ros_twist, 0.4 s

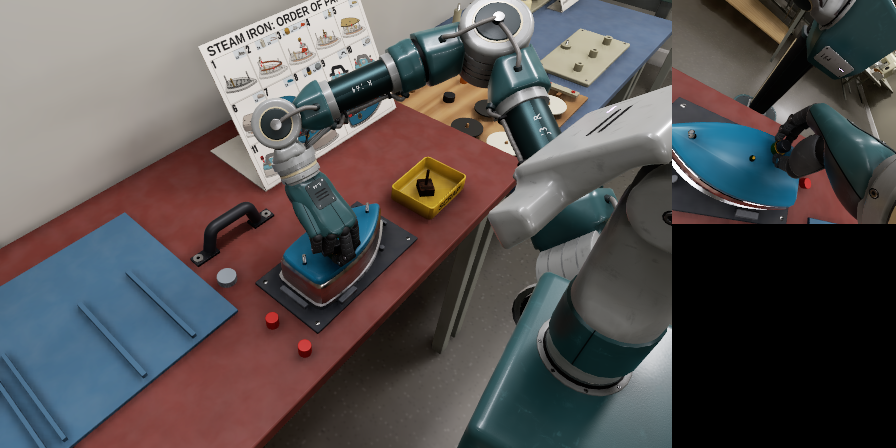R 406 -128 95, -1 -1 -100, -96 26 1, 16, tips 14 30 124, 24 61 125, 6 61 124, -10 43 56, -22 42 51. Base. Camera 112 308 707, 38 -57 -72, -83 -56 0

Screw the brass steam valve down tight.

twist: {linear: {x: 0.002, y: -0.002, z: 0.000}, angular: {x: 0.00, y: 0.00, z: -0.01}}
gripper: {position: 0.015}
thumb: {thumb_x: -0.005, thumb_y: -0.032, thumb_z: 0.008}
index: {index_x: 0.002, index_y: 0.010, index_z: 0.002}
middle: {middle_x: 0.001, middle_y: 0.007, middle_z: 0.001}
ring: {ring_x: 0.000, ring_y: 0.000, ring_z: 0.000}
little: {little_x: 0.000, little_y: 0.000, little_z: 0.000}
cmd_vel: {linear: {x: 0.000, y: 0.000}, angular: {z: 0.000}}
